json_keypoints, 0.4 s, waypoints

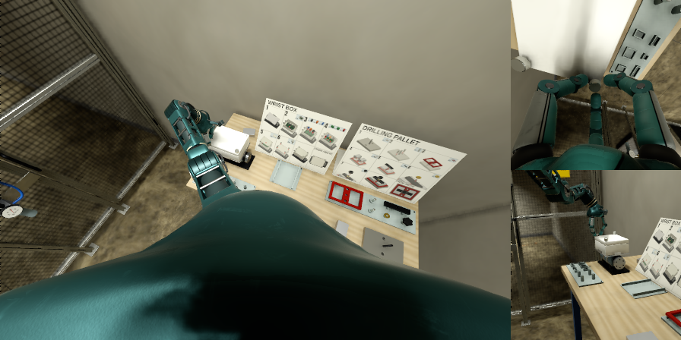R 600 244 178, -1 0 -100, -83 55 1, 29, tips 0 -23 153, 20 11 152, -20 11 152. Base. Camera 94 1 853, 45 1 -89, 1 -100 0
{"arm": {"points": [601.1, 243.7, 297.8, 620.6, 230.1, 177.6, 579.5, 257.4, 178.0], "thumb": [0.0, -22.9, 152.8], "index": [19.9, 11.5, 152.2], "middle": [-19.9, 11.5, 152.1]}, "base": [0.0, 0.0, 0.000]}

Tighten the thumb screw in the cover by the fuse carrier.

{"arm": {"points": [600.5, 242.4, 297.9, 625.0, 243.9, 177.9, 575.9, 239.8, 178.0], "index": [20.2, 11.1, 152.1], "middle": [-19.6, 11.5, 152.2]}, "base": [0.2, 0.0, 0.000]}
